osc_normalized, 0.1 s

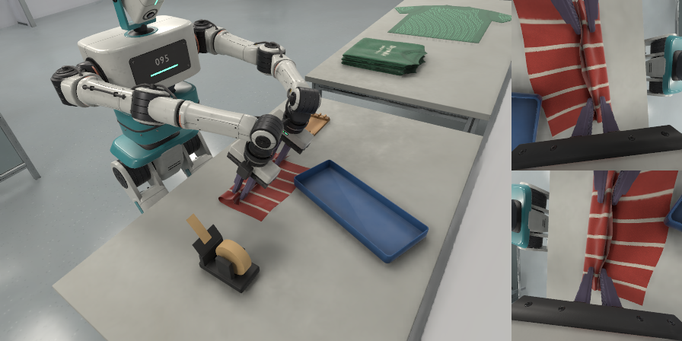R 522 -76 21, -42 -4 -91, 90 9 -42, 17. L 504 86 20, -42 -5 -91, -90 -10 42, 17. Base. Camera 1065 -519 659, -57 53 -63, 73 68 -8

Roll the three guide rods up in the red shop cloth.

[0.000, 0.003, -0.003, 0.002, 0.003, 0.000, 0.68, 0.000, 0.000, 0.000, 0.000, 0.000, 0.000, 0.73, 0.000, 0.000, 0.000]
